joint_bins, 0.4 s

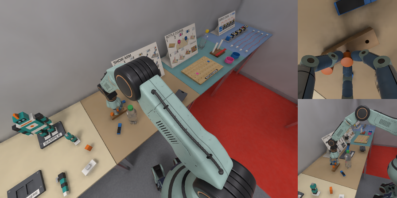R joints -27 52 79 -6 42 160, 501 277 57, 0 0 -100, -62 -79 0, 16, tips 0 -17 146, 14 8 146, -13 8 146. Torso joints 262. Base. Camera 42 188 780, 55 -18 -82, -30 -95 0

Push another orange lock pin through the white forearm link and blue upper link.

128 122 131 128 131 128 2 128 128 128 128 128 128 128 128 128 128 128 128 128
